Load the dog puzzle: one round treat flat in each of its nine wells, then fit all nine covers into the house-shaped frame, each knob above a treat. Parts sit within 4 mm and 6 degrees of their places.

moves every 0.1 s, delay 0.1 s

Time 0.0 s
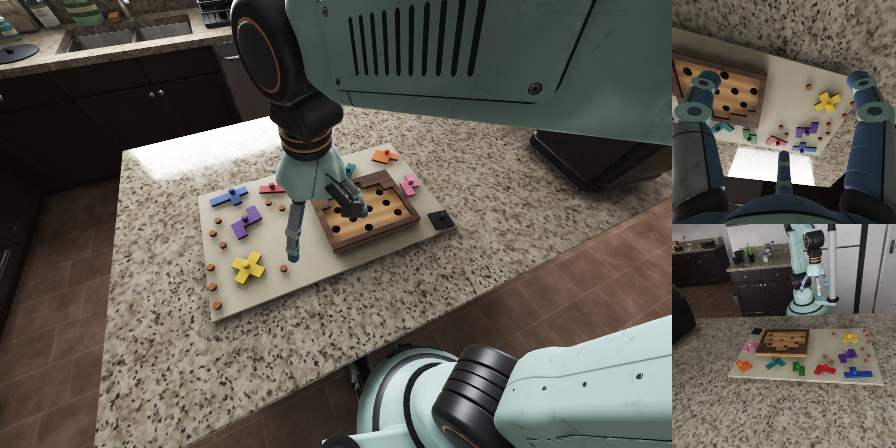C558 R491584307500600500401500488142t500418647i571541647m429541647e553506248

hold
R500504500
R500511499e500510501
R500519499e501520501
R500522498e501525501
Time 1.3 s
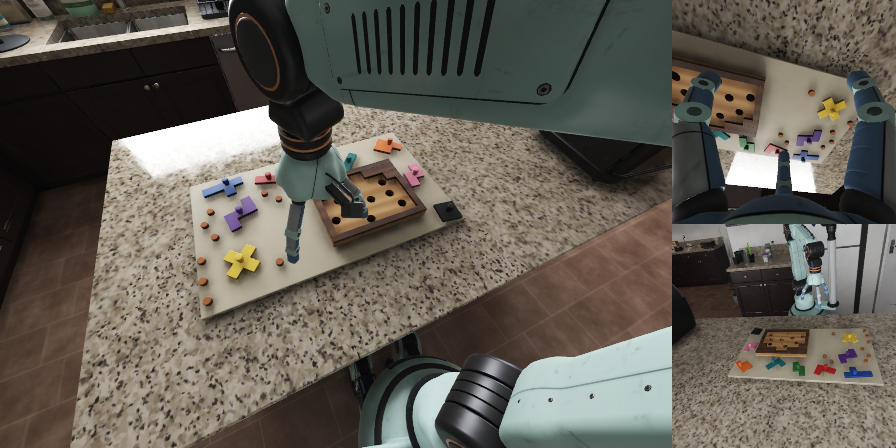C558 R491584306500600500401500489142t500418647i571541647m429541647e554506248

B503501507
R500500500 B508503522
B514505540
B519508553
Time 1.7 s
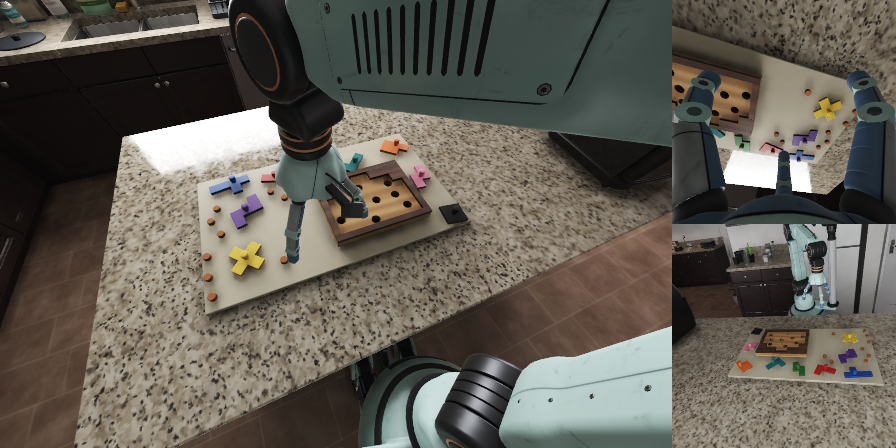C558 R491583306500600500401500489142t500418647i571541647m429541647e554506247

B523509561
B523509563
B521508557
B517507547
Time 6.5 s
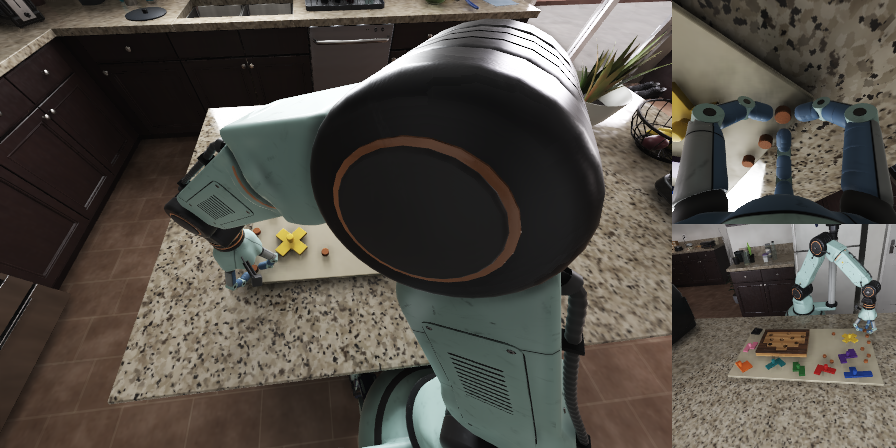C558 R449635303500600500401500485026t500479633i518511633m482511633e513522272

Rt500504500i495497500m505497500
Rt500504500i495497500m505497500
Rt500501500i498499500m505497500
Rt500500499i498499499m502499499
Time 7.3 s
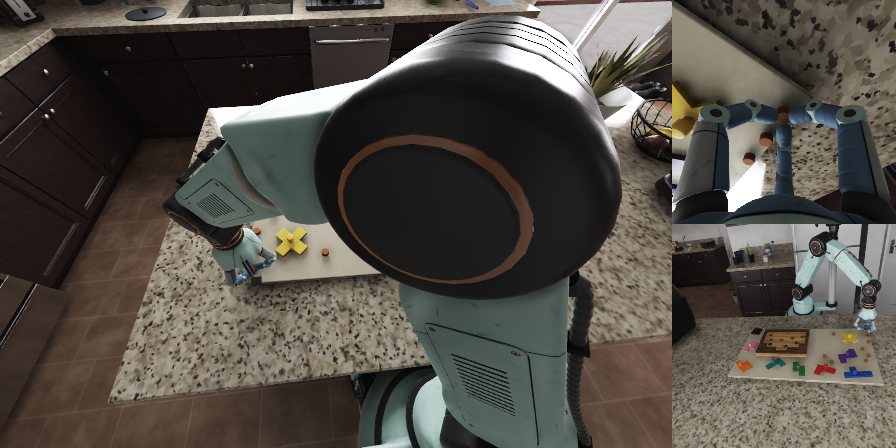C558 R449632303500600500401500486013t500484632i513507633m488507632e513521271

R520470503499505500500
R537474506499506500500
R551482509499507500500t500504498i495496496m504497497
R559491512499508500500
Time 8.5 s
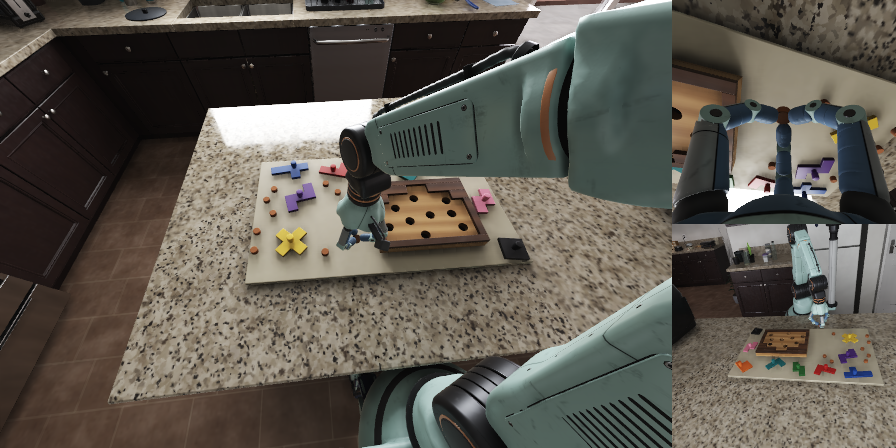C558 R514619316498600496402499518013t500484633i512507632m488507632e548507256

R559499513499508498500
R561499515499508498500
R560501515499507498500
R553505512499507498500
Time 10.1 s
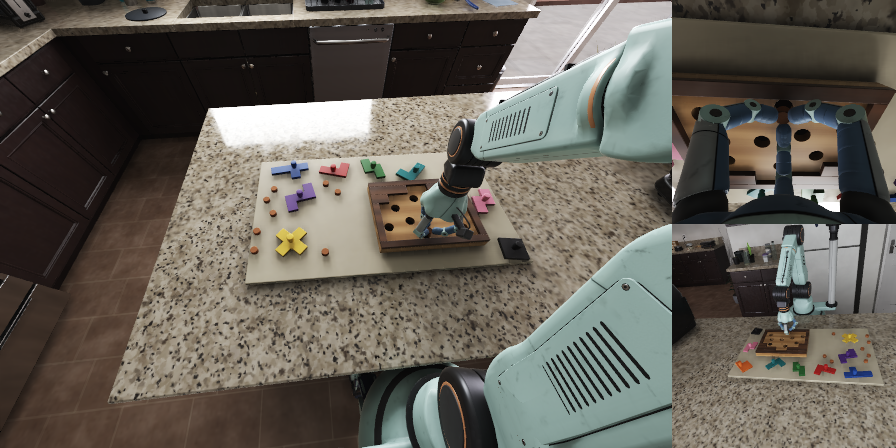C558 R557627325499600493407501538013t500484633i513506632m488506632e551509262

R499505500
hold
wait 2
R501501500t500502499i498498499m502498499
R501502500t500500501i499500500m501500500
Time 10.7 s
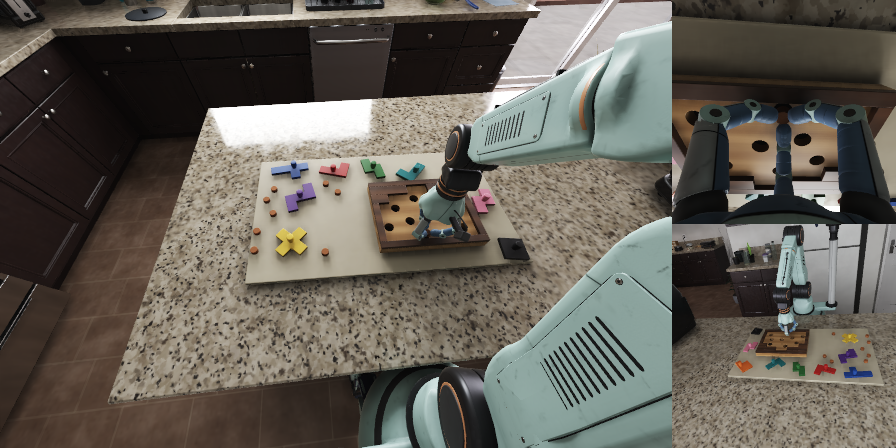C558 R557629325499600493407501538013t500484633i513506632m488506632e551509264

Rt500498500i502501500m498501500
R500499499t500495500i504502500m496502500
R499492499t500494499i506504500m493504500
R496485499
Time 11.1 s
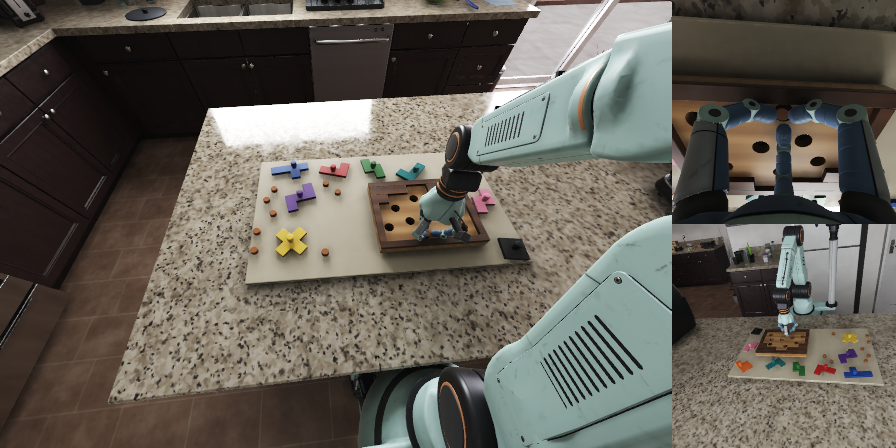C558 R557629325499600493407501538017t500482633i514507632m487507632e551509264

R486479499500498500500
R473477498501497500500
R457483497501496500500i501501500m499501500
R444491496500496501500
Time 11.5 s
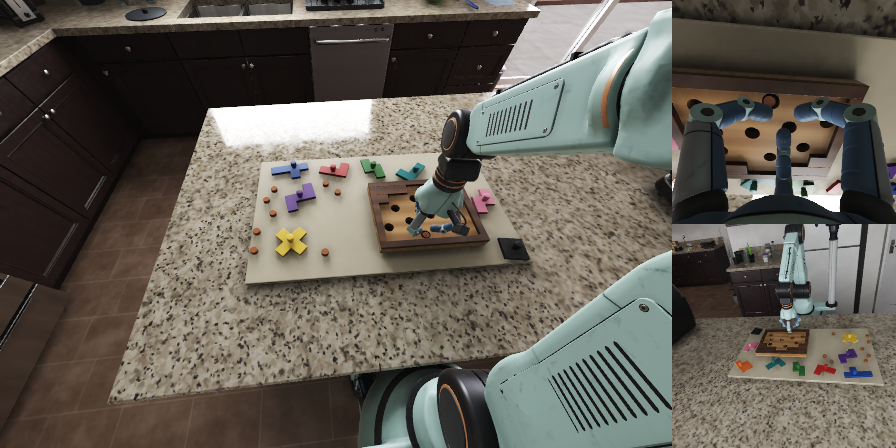C558 R551621324499600494407501536027t500477632i519510632m481510632e550508257

R439497495500496501500t500501500
R439501495501496501500
R440502494501496501500
R440501495501495501500
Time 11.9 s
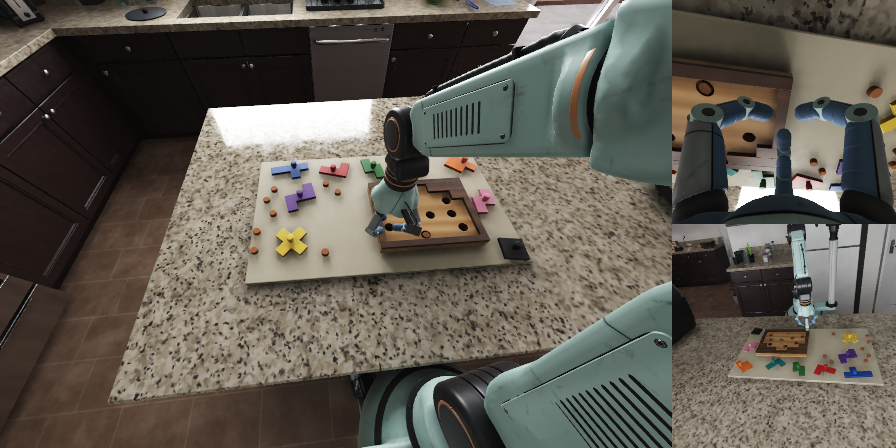C558 R526618322500600495405501530028t500478632i519511633m481511633e548508256

R440500495501495502500
R439500495501496502500
R438501495501496501500
R439502495500496501500
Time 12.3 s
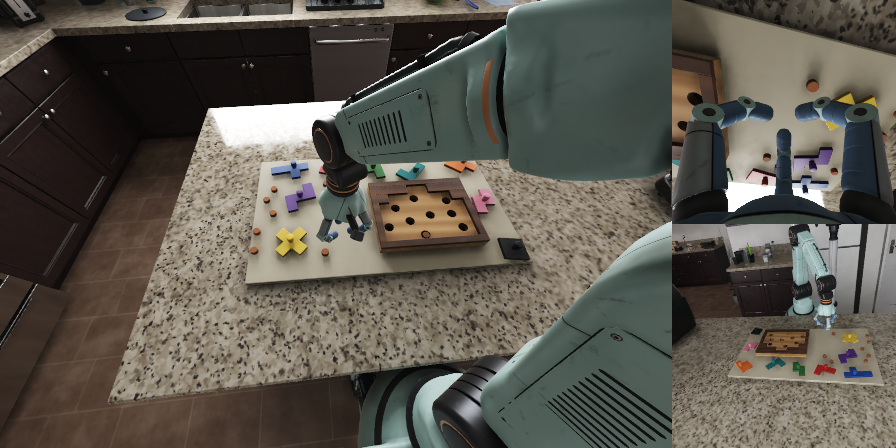C558 R499618320500600497403501523028t500478632i519511633m481511633e542509262

R441501494500496501500
R442500495501496501500
R440502495501495501500
R441506495501495501500
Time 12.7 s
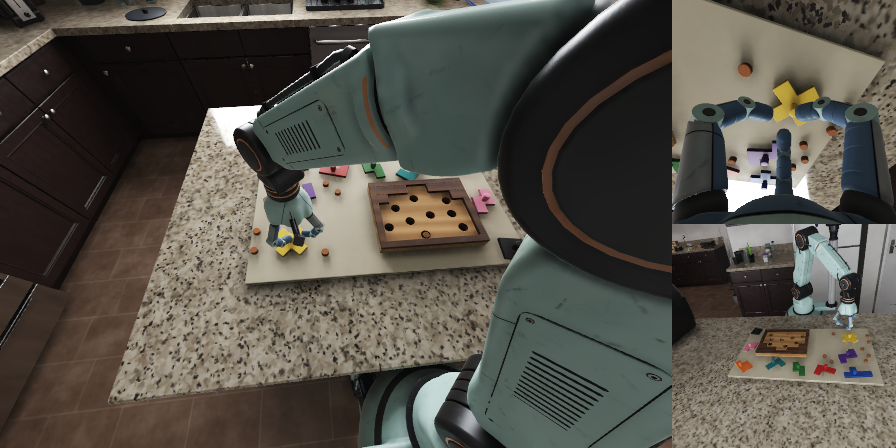C558 R473618317501600498401501517028t500478632i519511633m481511633e530514269

R449512495501496501500
R460517496501497501500
R475520498500498502500
R488520499500498501500
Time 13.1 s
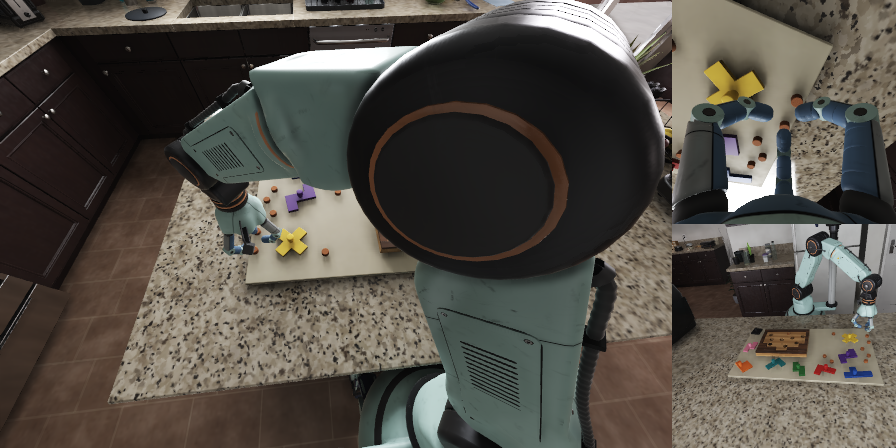C558 R450623315501600500401501511028t500478632i519511633m481511633e516521274

R496512500
hold
R501501500500500501500
hold
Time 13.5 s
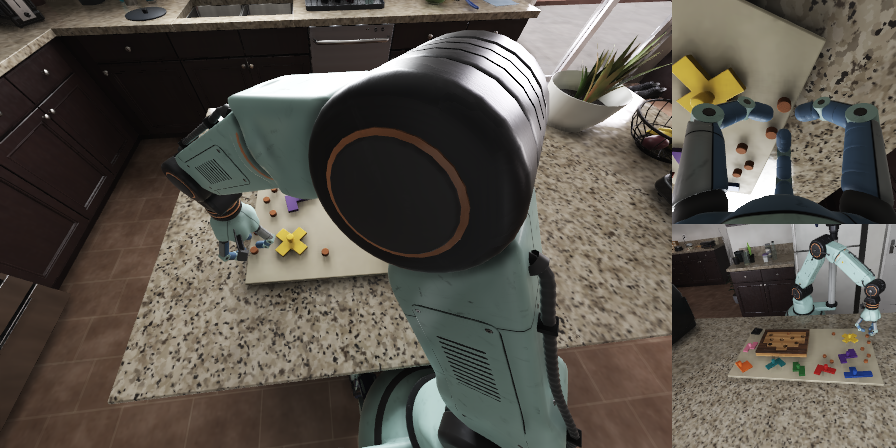C558 R447628315501600500400501509028t500478632i519511633m481511633e512524275

hold
R499507501
R498514501
R499515501
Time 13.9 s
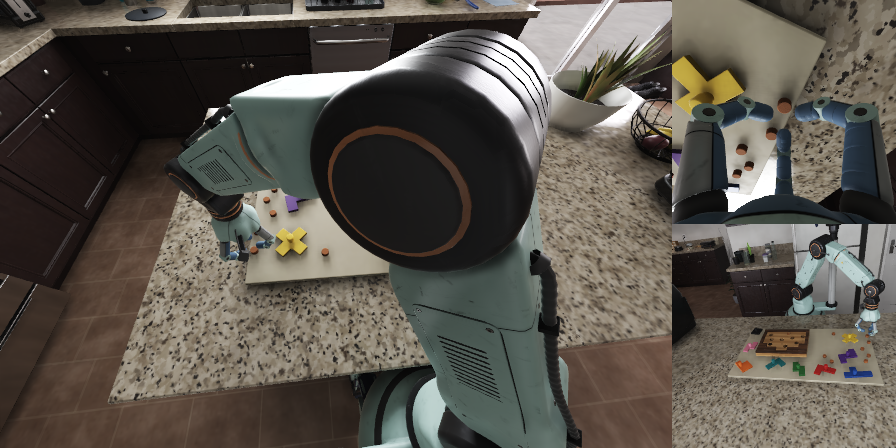C558 R447629315500600500400500509028t500478632i519511633m481511633e512524276

R500512500
R500507500
hold
hold
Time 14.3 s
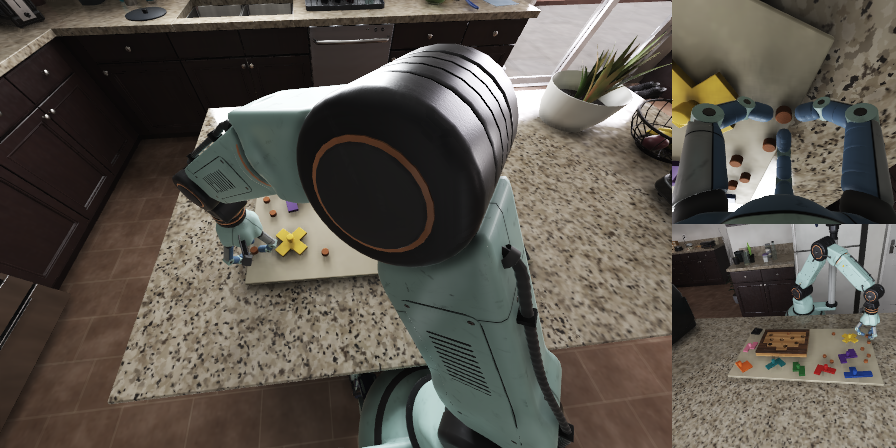C558 R447635315500600500400500509028t500478632i519511633m481511633e510526277

hold
R500501500t500505500i496498500m504498500
hold
Ri496498500m504498500
Rt500503500i496497500m504497500
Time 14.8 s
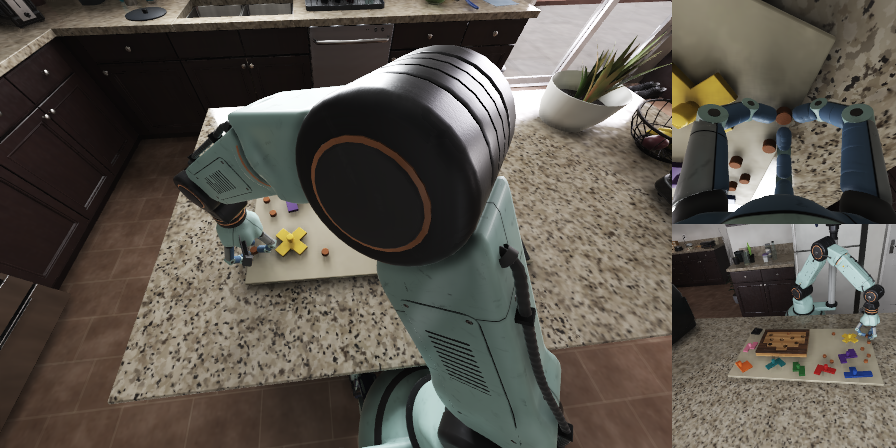C558 R447635315500600500400500509021t500483632i516509633m484509633e510526277

Rt500503500i496497500m504497500
Rt500503500i496497500m504498500
Rt500498500i500500499m505498500
R500500500t500501499i498499498m502499499
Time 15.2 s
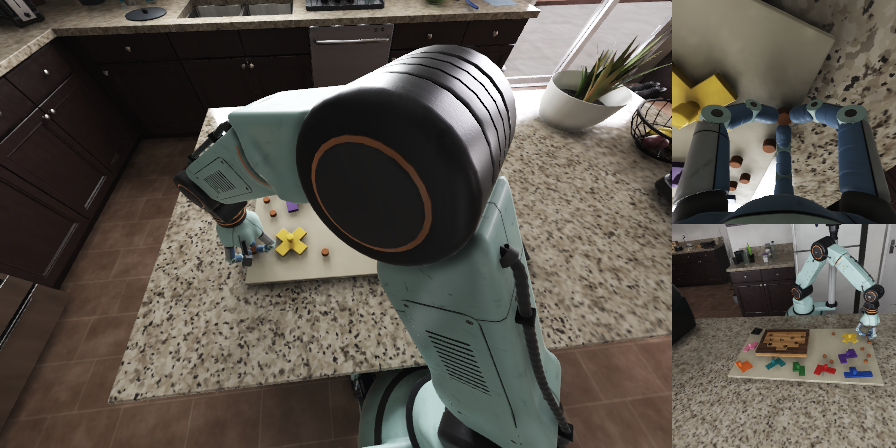C558 R447635315500600500400500509015t500484633i514508634m487507633e510526277

R500494500t500503497i495497496m504498496
R501486500t500504498i494497497
R507476501500499500500t500504498m504498497
R515471504i494496497
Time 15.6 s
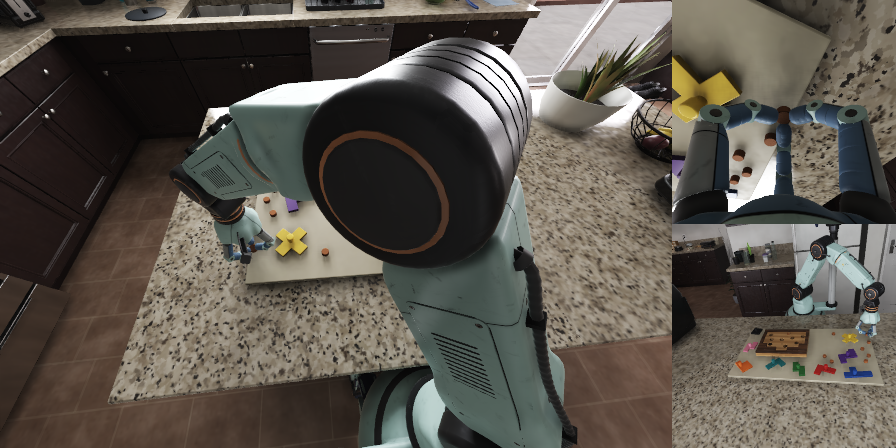C558 R447630315500600500400500509013t500484632i513508632m489506632e511525276

R530474506500498501500
R544481508499497501500
R553489509499498501500
R556496509500498501500t500504498i493496495m505497497
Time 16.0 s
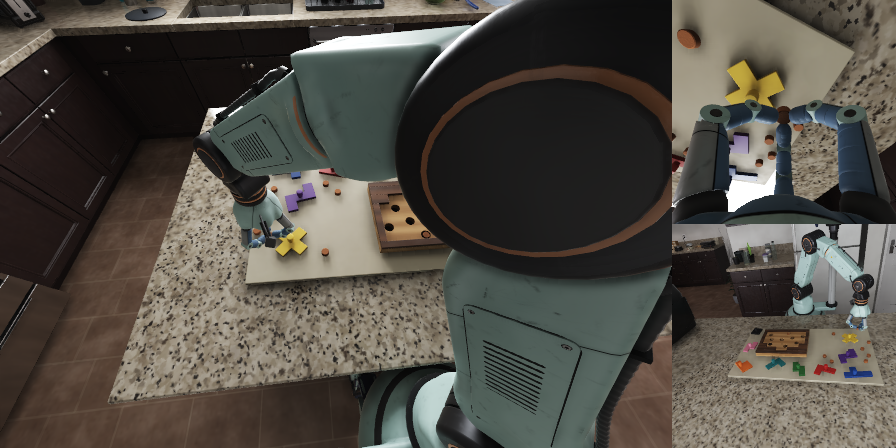C558 R462620318498600499400498505013t500484632i513508633m488506632e523518272

R558498509500497500500t500505497i493495494m506497496
R557499509499497500500i492495494
R557499510499498500500
R556499510500498500500
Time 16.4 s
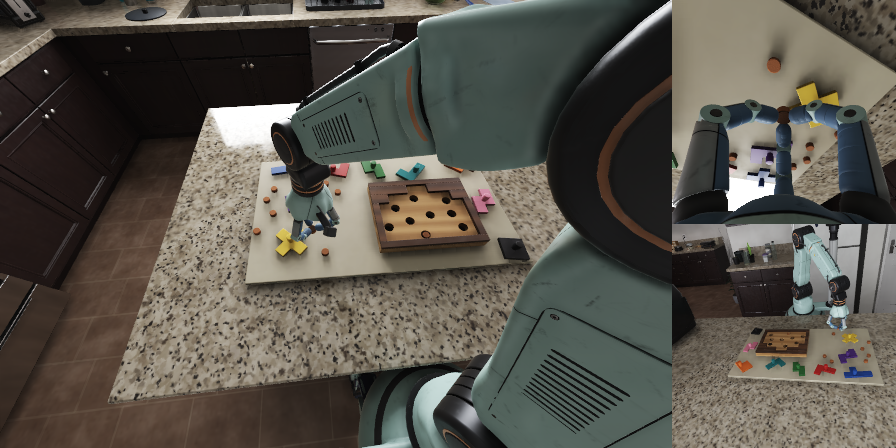C558 R488620322496600499400496502013t500484632i513508633m488506632e537512267

R557500510500497500500
R557501510500497500500
R558501510500498500500
R556502509500498500500
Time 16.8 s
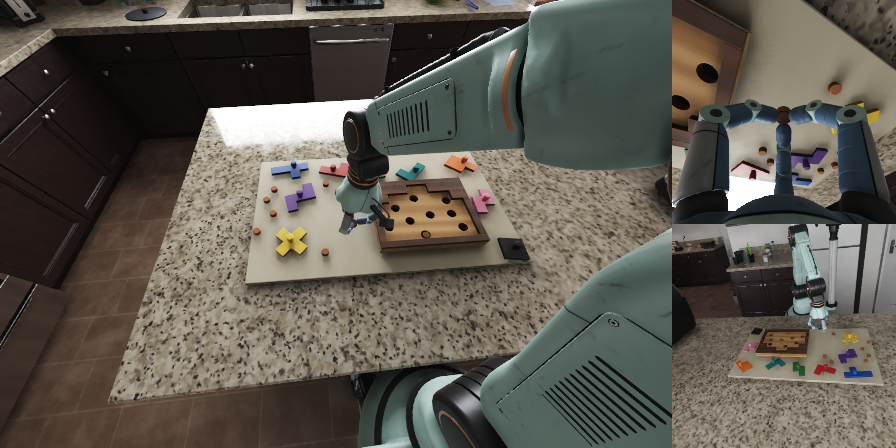C558 R513619327494600498400494498013t500484632i513508633m488506632e545509262

R548507507500498500500
R539512506500498499500
R525516505500498499500
R512516504
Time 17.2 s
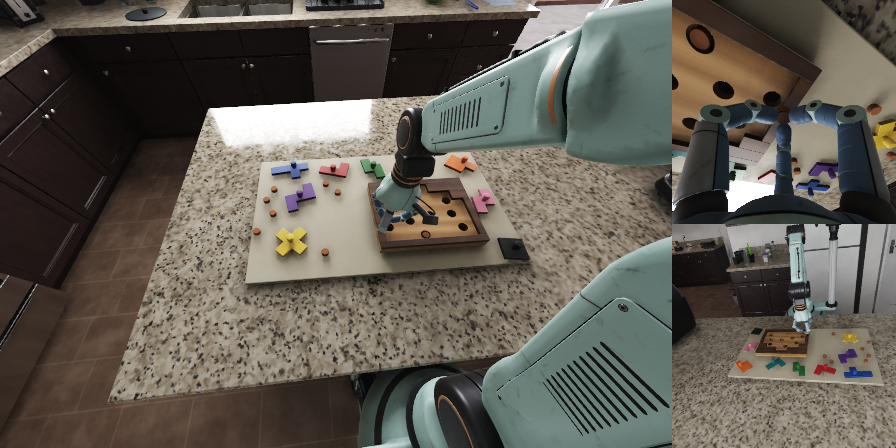C558 R532623330493600498400493495013t500484632i513508633m488506632e548509261

R504510502i493496494m505498497
Rt500504498i494496495m504498498
hold
Ri494496496
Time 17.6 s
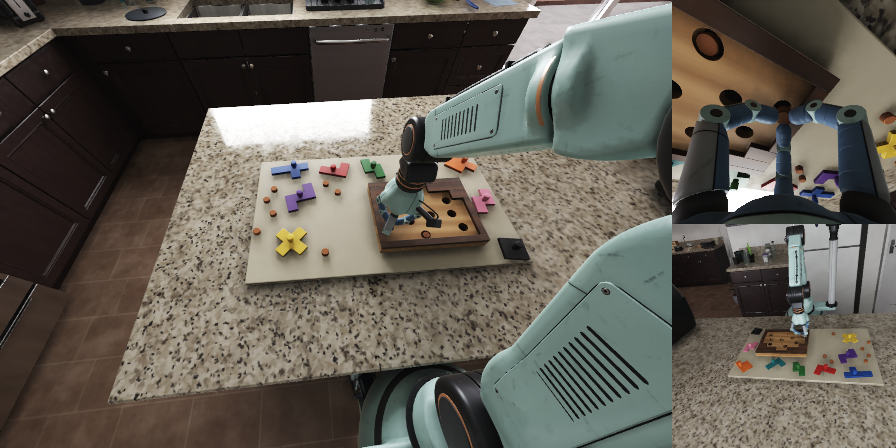C558 R534627330493600498400493494013t500484632i512508632m488506632e548510264

R500501500
R500503500
R500505501
R499505501
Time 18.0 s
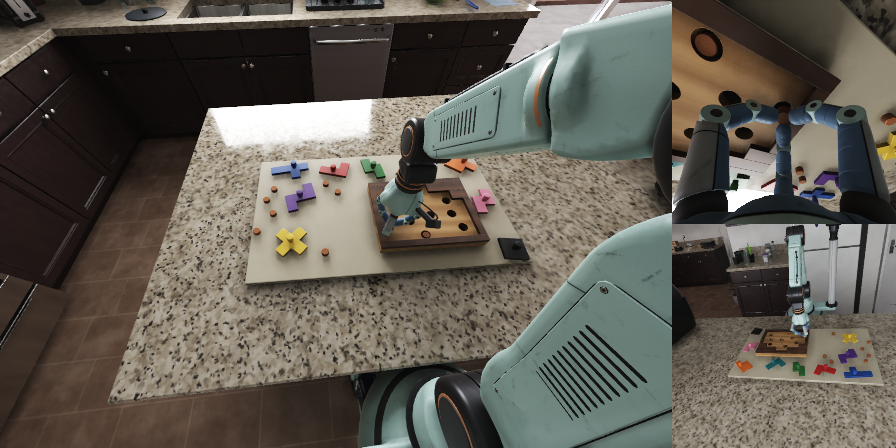C558 R534628330494600498400494494013t500485633i512508632m488506633e548510265

R499503501
R500501500
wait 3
R500501500t500502499i497498498m502499499
Rt500500499i499500500m501500500
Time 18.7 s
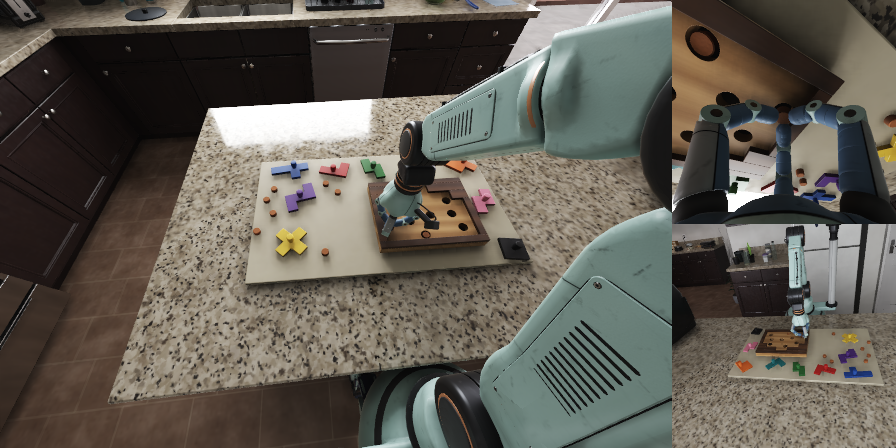C558 R534629330494600498400494494013t500485633i512508632m488506633e548510266

Rt500498500i502501500m498501500
R500499500t500495500i504502500m496502500
R499492499t500494500i506503500m493504500
R496484499
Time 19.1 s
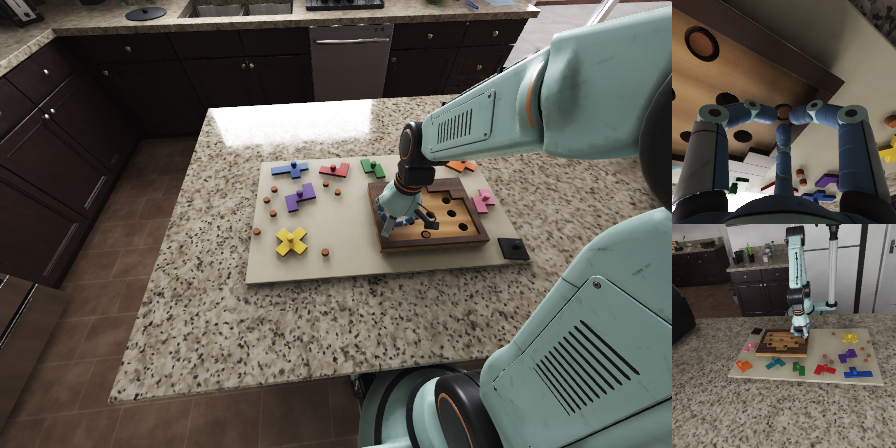C558 R534629330494600498400494494017t500482632i514508632m487507633e548510266

R484478500t500498500
R469478501500499499500i502501500
R454485501
R444494500
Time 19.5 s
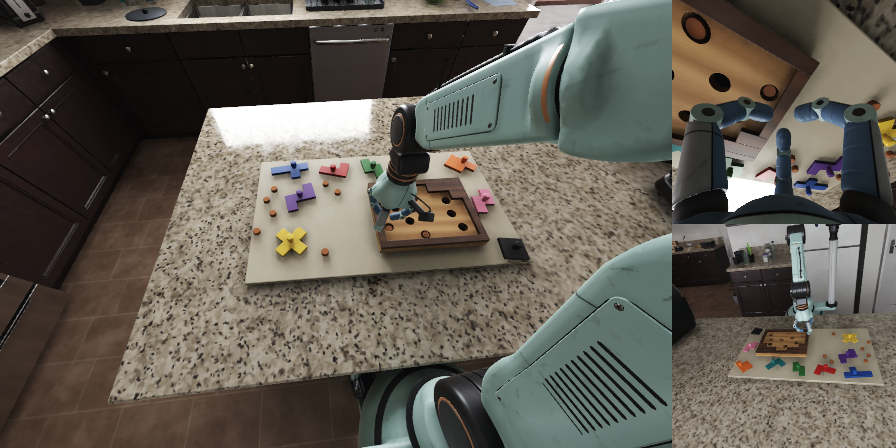C558 R527620330494600498400494494027t500478632i518511632m481510633e547509262

R439499500500499499500
R437500499
R436501498
R436502499501500500500
